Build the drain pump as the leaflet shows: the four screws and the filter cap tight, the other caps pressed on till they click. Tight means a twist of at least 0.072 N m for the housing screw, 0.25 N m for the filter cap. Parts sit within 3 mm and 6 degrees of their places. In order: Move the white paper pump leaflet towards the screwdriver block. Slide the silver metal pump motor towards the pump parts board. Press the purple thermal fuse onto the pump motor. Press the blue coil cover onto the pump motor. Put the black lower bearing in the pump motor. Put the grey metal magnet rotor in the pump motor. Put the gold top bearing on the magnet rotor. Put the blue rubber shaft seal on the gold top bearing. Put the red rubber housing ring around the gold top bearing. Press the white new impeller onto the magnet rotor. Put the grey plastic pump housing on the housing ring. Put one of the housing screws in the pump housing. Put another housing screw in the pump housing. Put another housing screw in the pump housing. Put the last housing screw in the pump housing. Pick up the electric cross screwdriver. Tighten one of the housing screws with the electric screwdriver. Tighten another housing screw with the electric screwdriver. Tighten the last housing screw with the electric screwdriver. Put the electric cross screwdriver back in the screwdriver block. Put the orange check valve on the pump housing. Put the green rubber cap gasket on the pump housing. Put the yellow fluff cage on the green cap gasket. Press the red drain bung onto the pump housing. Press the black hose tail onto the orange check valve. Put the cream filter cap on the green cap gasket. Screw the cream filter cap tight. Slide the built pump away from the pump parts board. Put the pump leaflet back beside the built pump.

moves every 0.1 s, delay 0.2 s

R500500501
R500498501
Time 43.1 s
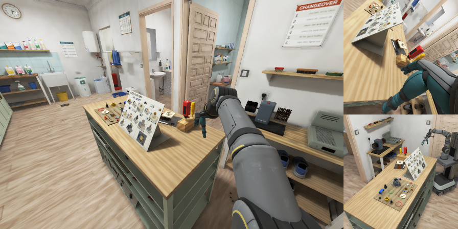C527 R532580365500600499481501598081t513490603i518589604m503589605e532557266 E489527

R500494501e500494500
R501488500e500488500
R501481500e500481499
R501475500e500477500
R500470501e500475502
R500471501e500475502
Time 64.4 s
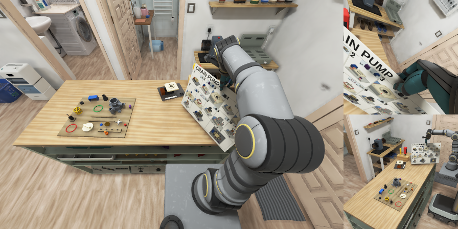C553 R560597359487599495589514543000t512533604i518542605m504544604e538547269 E500553

R526499510500519500500
R525500510500519499500
R522500509500517499500
R519500508500514500500
R514499506500511500500t505525487
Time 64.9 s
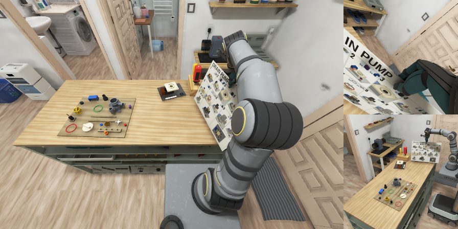C553 R571597363487599498598514515000t512533604i518542605m504544604e541549279 E500553

R510499504500508500500
R506499502
hold
R501498500
hold
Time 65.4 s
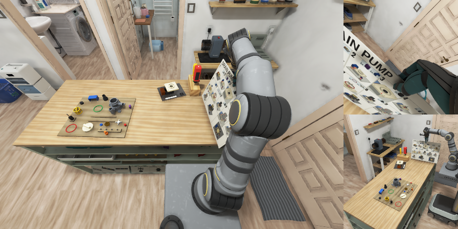C553 R576597365486599500599514501000t513533604i518542605m504544604e542552286 E500553

hold
R500499500
hold
R499500500
hold
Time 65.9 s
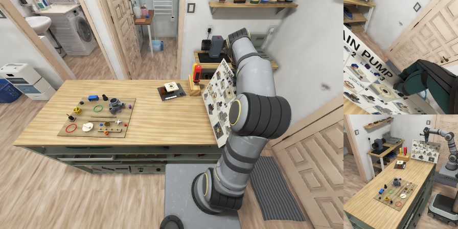C553 R576597365487599500599513501000t513533604i518542605m504544604e542552286 E500553

hold
hold
R497507498500503500500
R496514496500506501500
R503516495500506504500
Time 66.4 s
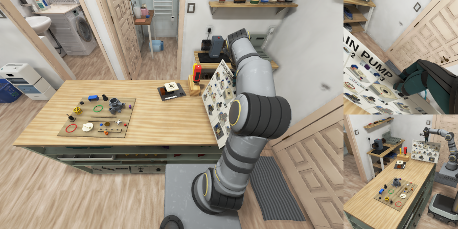C553 R576597365487599500599513501000t513533604i518542605m504544604e542552286 E500553

R514514496500504507500
R524513497501502510500
R528512498501500511500
R529514498501500512500
R528514499501500512500
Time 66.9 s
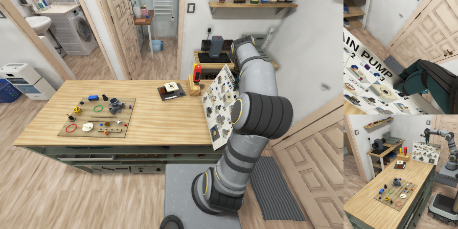C553 R580603364478598502597522495000t513533604i518542605m504544604e543552287 E500553

R525513499500500511500
R521511499500500509500
R513507499
hold
hold
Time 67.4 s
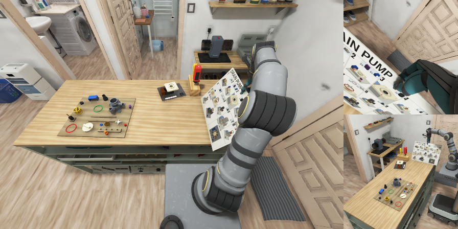C553 R590609363462593502592538495000t513533604i518542605m504544604e550555290 E500553

hold
R501501499t503514495i499490496m500496498
Rt500501500i500500501m500499500
Rt500499500i500501500m500501500
R500501500t500499500i500502500m500502500
Rt500499500i500502500m500503500
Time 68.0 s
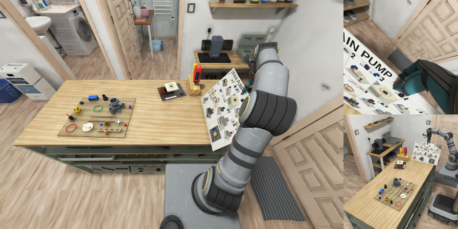C553 R591609363462592502592538495000t513532604i519542605m503544604e551555291 E500553

Rt500499499i500503500m500503500
Rt500492499i499512500m500509500
Rt500484499i499514500m500512500
Rt500482501i499517500m500514501
Rt500488501i500514500m500514501
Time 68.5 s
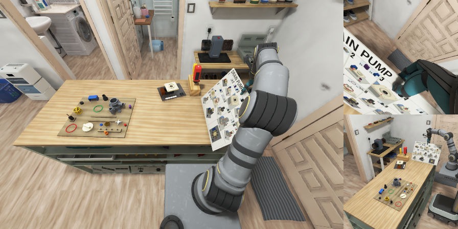C553 R591609363462592502592538495005t513529604i518546605m503548604e551555291 E500553

hold
hold
hold
hold
R502495500
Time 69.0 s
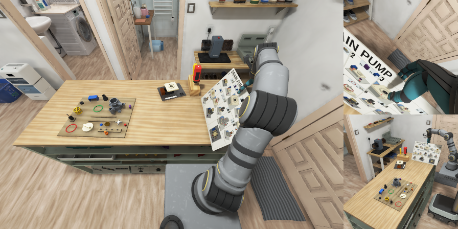C553 R591609363462592502592538495044t513511605i518567605m503567605e551555291 E500553

R506486500
R506478501501498500500
R502473503501494499500
R492474505501489497500
R482480507501484494500
R475485508502481493500
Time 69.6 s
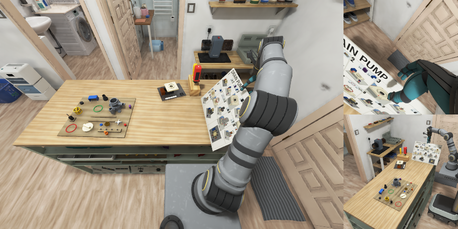C553 R592604363462592502592538496045t513510605i518567605m503567605e551556291 E500553

R470489509502479492500
R469490509502479493500
R468491510502479493500
R469491509502479493500
R470491509502479492500
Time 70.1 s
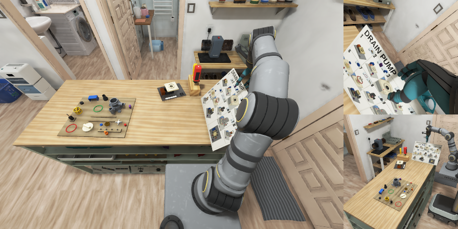C553 R584596366471596496593529522045t513510605i518567605m503567605e546552287 E500553

R472491508502480493500
R477493507502483494500
R484495505502488496500
R492498503
hold
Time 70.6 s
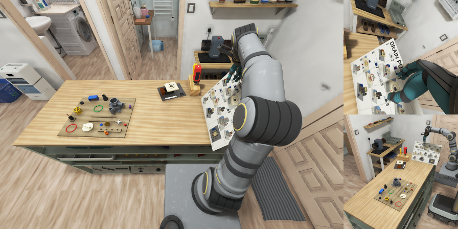C553 R570592370485599491583517553045t513510605i518567605m503567605e542550282 E500553

hold
hold
B500501500
B501508500
B503521500
B505536501
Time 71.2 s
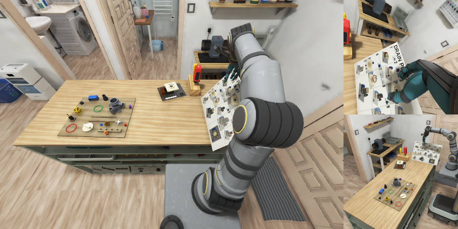C553 R568592371488599492580515558045t513510605i518567605m503567605e542550281 E500553

B507548501
B508555501
B508558501
B508557501
B507551501
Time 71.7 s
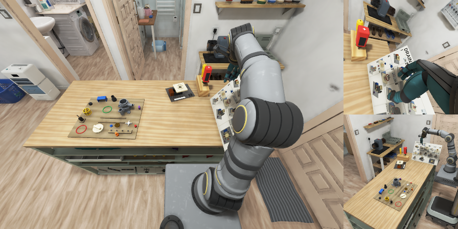C553 R568592371487599492580515558045t513510605i518567605m503567605e538550281 E500553

B506541501
B504528500
B502513500
hold
hold
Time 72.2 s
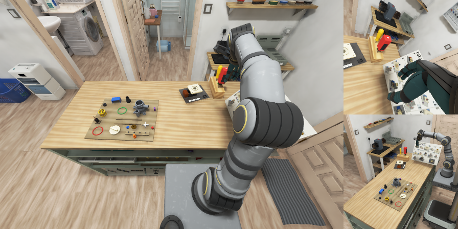C553 R569592371488599492580515558045t513510605i518567605m503567605e543550280 E500553

hold
hold
hold
hold
hold
